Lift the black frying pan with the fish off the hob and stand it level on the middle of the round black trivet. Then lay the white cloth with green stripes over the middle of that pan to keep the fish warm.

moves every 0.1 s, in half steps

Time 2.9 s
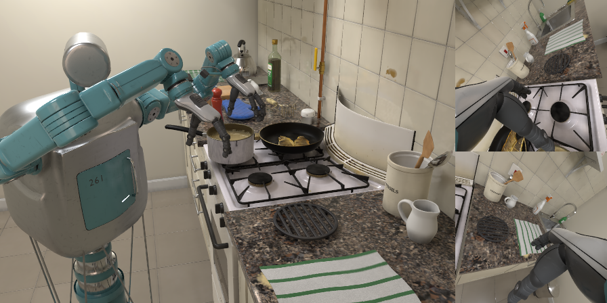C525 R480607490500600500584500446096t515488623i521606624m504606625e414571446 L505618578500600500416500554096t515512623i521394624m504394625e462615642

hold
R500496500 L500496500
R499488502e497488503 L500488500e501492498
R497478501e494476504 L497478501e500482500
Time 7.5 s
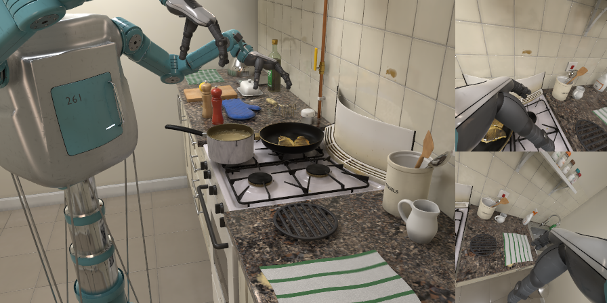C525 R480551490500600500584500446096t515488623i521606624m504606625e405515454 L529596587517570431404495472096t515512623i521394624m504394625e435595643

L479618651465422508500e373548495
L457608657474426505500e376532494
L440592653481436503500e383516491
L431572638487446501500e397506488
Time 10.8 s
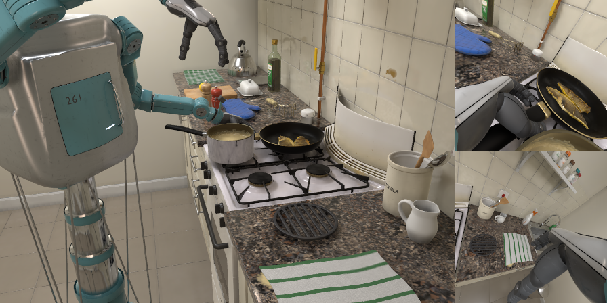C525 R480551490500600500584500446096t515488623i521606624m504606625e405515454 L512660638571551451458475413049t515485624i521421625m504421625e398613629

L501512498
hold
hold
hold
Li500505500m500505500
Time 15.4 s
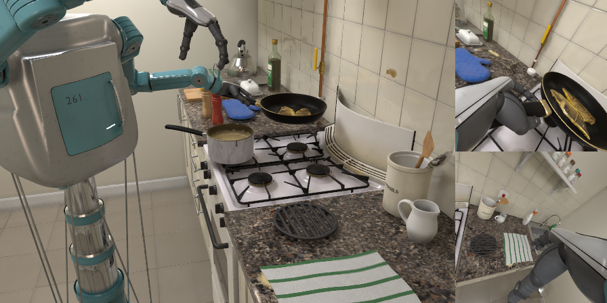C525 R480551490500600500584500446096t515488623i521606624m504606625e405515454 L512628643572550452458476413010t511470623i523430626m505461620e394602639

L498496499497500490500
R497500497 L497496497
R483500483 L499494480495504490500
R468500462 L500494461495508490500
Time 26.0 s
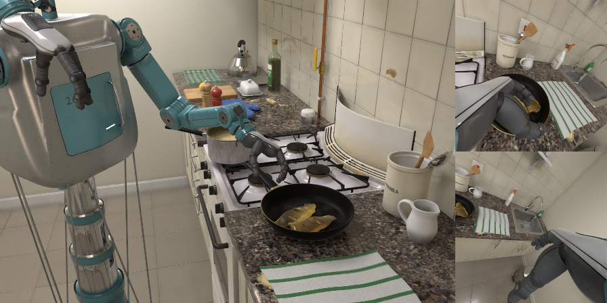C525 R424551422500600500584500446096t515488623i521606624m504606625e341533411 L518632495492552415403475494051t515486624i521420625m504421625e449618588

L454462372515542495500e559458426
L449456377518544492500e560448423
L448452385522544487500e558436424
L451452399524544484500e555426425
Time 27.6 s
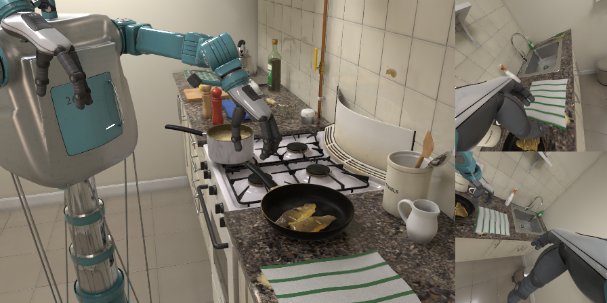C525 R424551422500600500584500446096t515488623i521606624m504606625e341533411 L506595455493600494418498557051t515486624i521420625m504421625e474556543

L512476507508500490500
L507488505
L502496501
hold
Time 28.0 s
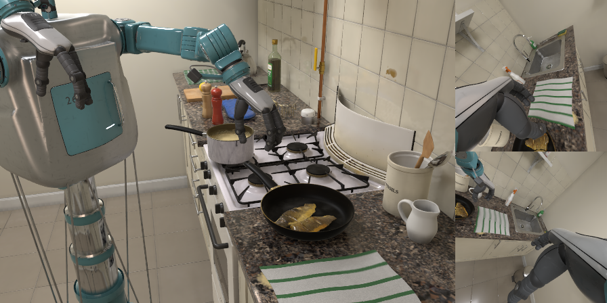C525 R424551422500600500584500446096t515488623i521606624m504606625e340533411 L509590456499600499418500558051t515486624i521420625m504421625e474553542

hold
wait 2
Lt500504501i499494501m500509496
Lt500513501i497485501m501526483
Lt501521500i496480499m501533464
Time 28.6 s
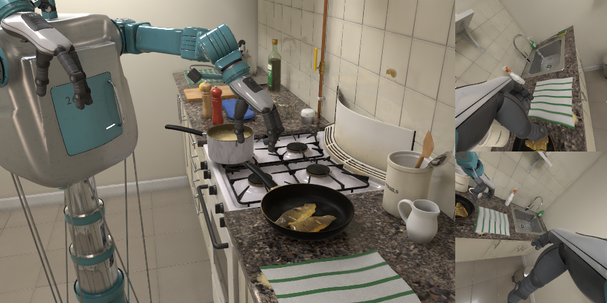C525 R424551422500600500584500446096t515488623i521606624m504606625e340533411 L509590456499600498418500558055t514495625i519409627m505441613e474553542

Lt501521498i496481497m501523458
Lm501509470
Lm501501487
Lm501500495
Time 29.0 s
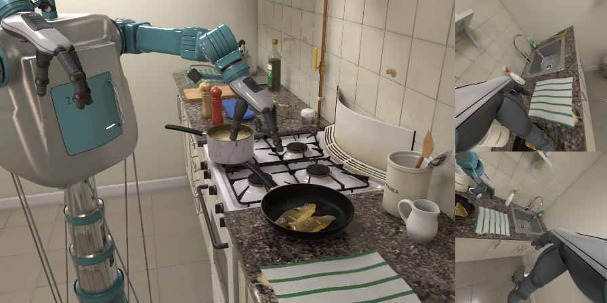C525 R424551422500600500584500446096t515488623i521606624m504606625e340533411 L509590456499600498418500558071t515512623i516394624m506456577e474553542

hold
hold
R500504500 L500504500
R500514500e505520498 L500514500e499524497
R500526500e510540495 L500528500e500544496
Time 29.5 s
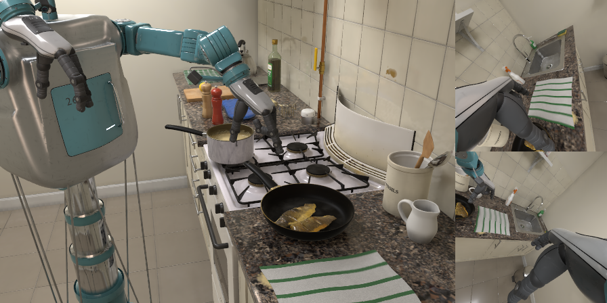C525 R424553422500600500584500446096t515488623i521606624m504606625e341534411 L509593457499600498418500558072t515512623i516394624m507456574e474555542

R501536498e513552494 L500540500e500556494
R503544499e509554493 L503544499e502558494
R500548500e509556495 L500548500e502560494
R500544500e509552495 L500544500e502556494
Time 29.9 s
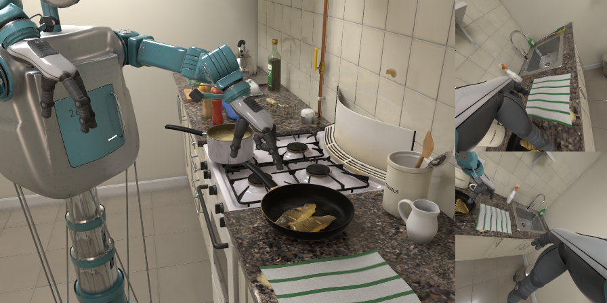C525 R424563421500600500584500446096t515488623i521606624m504606625e343546410 L509602456499600498418500558072t515512623i516394624m507456574e474568542

R501538498e509544495 L500538500e504548495
R501534498e508540497 L500534500e503544497
R500532500e508538497 L500532500502500501500e503542497
R500538500e509546495 L500540500e504550495
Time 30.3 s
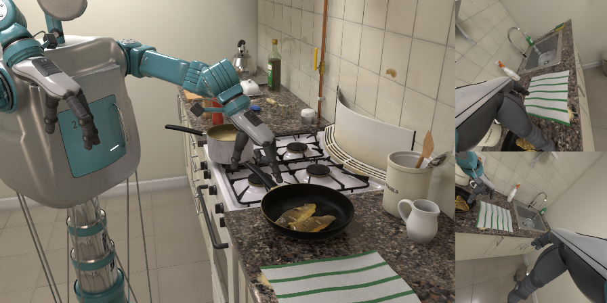C525 R424569421500600500584500446096t515488623i521606624m504606625e344555409 L509609456499600499418500558072t515512623i516394624m507456574e475578541

R500544500e510552495 L500546500e506556496
R502546501e511552494 L501548498e505558498
R502542501e510548495 L502540501e505554498
R500542500e509548495 L500540500e505554498
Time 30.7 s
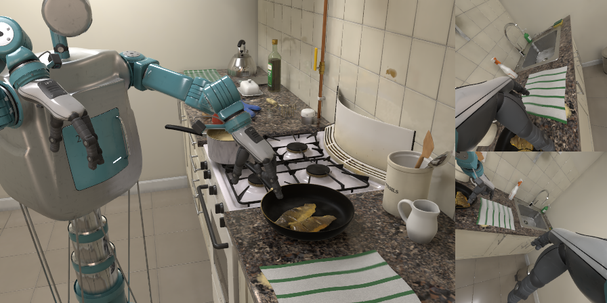C525 R425580421500600500584500446096t515488623i521606624m504606625e346566407 L509619456499600499418499558072t515512623i516394624m507456574e476590540

R498542499e509550495 L500542500e505556498
R500544500501500503500e509550495 L500544500e506556496
R500542500e511548494 L499542497e506554496
R500542500500500500500e509550493 L500544500e506556496
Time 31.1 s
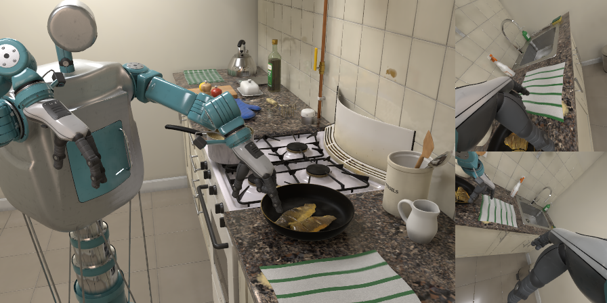C525 R424589421499600500584501446096t515488623i521606624m504606625e348577406 L509628456499600499418499558072t515512623i516394624m507456574e477601540

R500538500e509548493 L500540500e506554496
R500540500e509548493 L500538500e506556496
R500540500e511550494 L498540499e507558494
R500540500e514552492 L500540500e507560494
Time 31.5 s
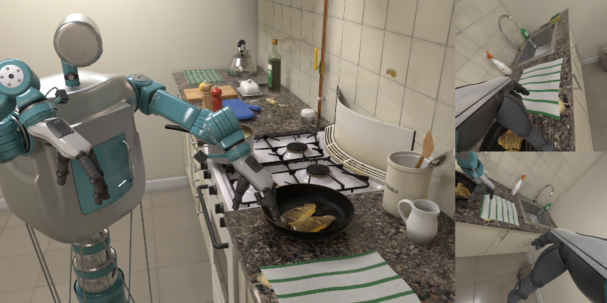C525 R424597421500600500584500446096t515488623i521606624m504606625e349587405 L509637456499600499418499558072t515512623i516394624m507456574e478614539

R499532502e518548492 L500532500e506556491
R499520502e516536493 L500520500e501544492
R497508501e510520497 L497508501e497526492
Re504508500 Le494510498
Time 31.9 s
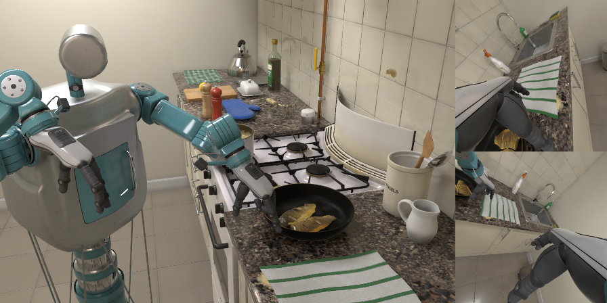C525 R424601421500600500584500446096t515488623i521606624m504606625e353595404 L509640456499600499418499558072t515512623i516394624m507456574e479623537

hold
hold
R503504499500500500500
Lt500495501i500501500
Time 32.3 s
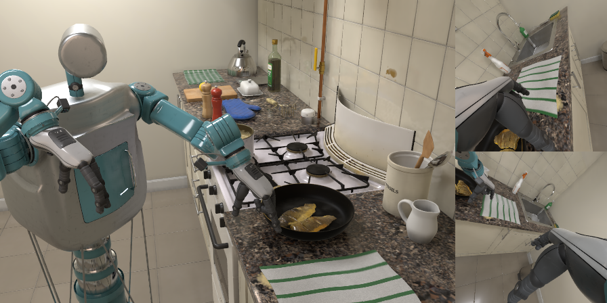C525 R424601421500600500584500446096t515488623i521606624m504606625e353595404 L509641456499600499418499558072t515512623i516394624m507456574e479623537

R500500500 L507508494499500497500t500488502i500507502
L518520486t499484501i499512502
L526532478501498498500t499487500i499515501
L529534475t500490500i500512500
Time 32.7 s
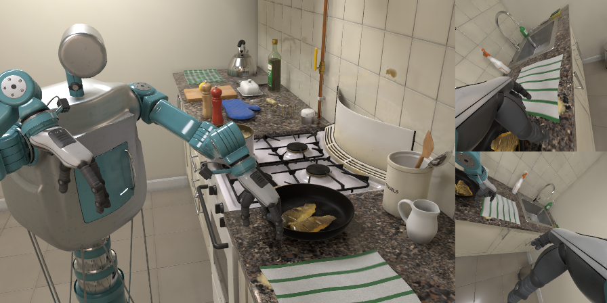C525 R424601421500600500584500446096t515488623i521606624m504606625e353595404 L513645453500600499418500557047t515495624i515409626m507456574e477622535

L528536477t500489500i500510500e496482483
L528536477501498498500t500493500i500512500e495474485
L527534481t500494500i500510500e495476485
L519534484i500504500e494484487
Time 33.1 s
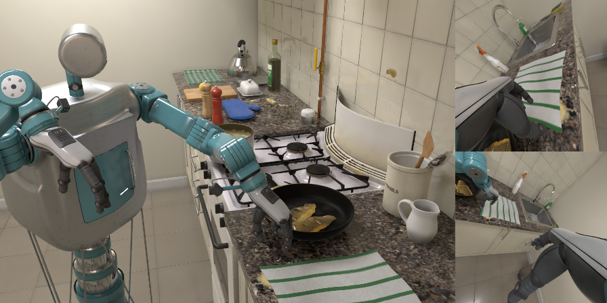C525 R424601421500600500584500446096t515488623i521606624m504606625e353595404 L518653449500600500417500556032t515486625i515422626m507456574e476618531

L513534488i500502500e495490491
L509532493t500497500e498494495
L507530494i500505500e497498497
L506532496t501500500i500501500e497500497
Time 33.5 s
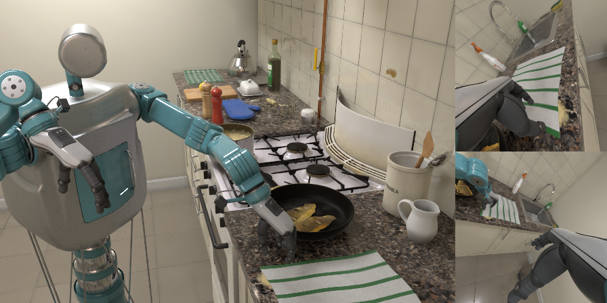C525 R424601422500600500584500446096t515488623i521606624m504606625e353595404 L520659447501600500417500556028t515483625i515424626m507456574e475616530

L504532495t500499500e495500496
L503532497e496500494
L503528497e496500494
L503522499e497500497
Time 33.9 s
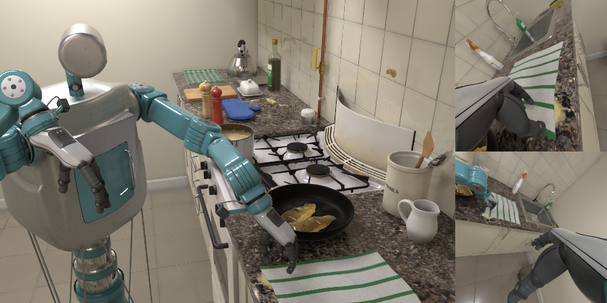C525 R424601421500600500584500446096t515488623i521606624m504606625e353595404 L521665446501600500417500556028t515483625i515424626m507456574e474616528

L503516499e497500497
L502514501e497500497
L500512500e499502497
L500512500e499500497
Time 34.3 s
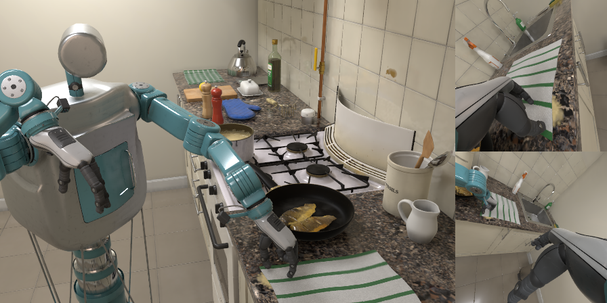C525 R424601421500600500584500446096t515488623i521606624m504606625e353595404 L521668446501600500417501556027t515483625i515424626m507456574e473616528

L500510500e499500497
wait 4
L500504500
L500506500
hold
hold
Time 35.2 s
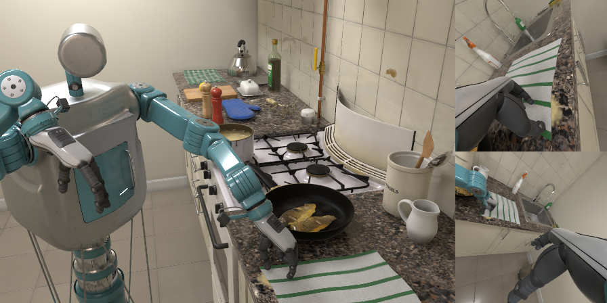C525 R424601422500600500584500446096t515488623i521606624m504606625e353595404 L521669446501600500417500556027t515483625i515424626m507456574e473616528

Lt500496500i500505500
L500508500t500495500
Lt500495500i500506500
Lt500495500i500506500
Lt501495500i500506500
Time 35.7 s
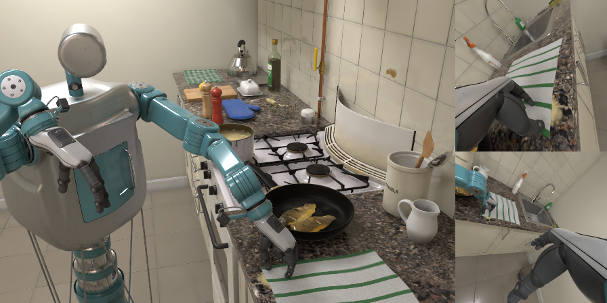C525 R424601422500600500584500446096t515488623i521606624m504606625e353595404 L521669446500600500417500556022t515480625i515429626m507456574e473616528

Lt501495500i500506500
L502506501t500494500i500507500
Lt500494500i500507500
Lt501494500i501507500
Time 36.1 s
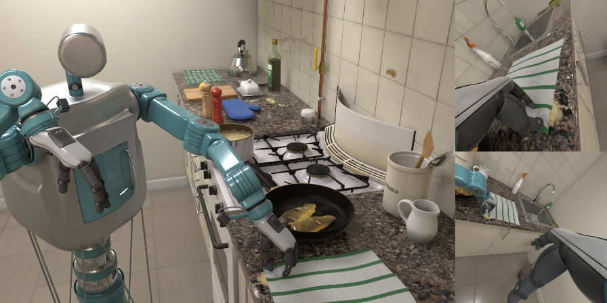C525 R424601422500600500584500446096t515488623i521606624m504606625e353595404 L521669446500600500417500556012t515474625i515437626m507456574e473616528

L500508500t500494500i501507500
Lt500494500i501507500
L500508500t500494499i501508499
Lt500494499i501508498
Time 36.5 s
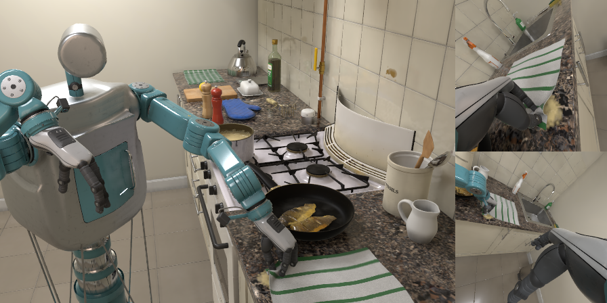C525 R424601422500600500584500446096t515488623i521606624m504606625e353595404 L521669446501600500417501556003t515468625i516444627m507456574e473616528

Lt500494500i501507498
hold
Lt501500500
hold
hold
